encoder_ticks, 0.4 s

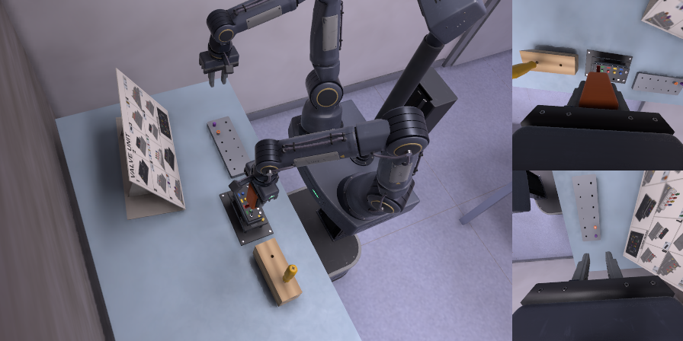R joints 22 4 14 100 -22 74 -91, 383 -337 302, 0 0 -100, 100 -1 0, 29. L joints -51 30 -31 98 -3 63 26, 424 61 258, 1 -1 -100, 4 -100 1, 42. Torso joints 596. Base. Camera 773 490 1349, -30 -40 -86, -90 42 12
2297,2093,2208,3190,1803,2889,1007,29,1467,2386,1692,3160,2010,2769,2347,42,596,0,0,2048

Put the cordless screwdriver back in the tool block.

2297,2094,2208,3188,1802,2890,1008,29,1473,2393,1694,3155,2013,2773,2340,32,596,0,0,2048
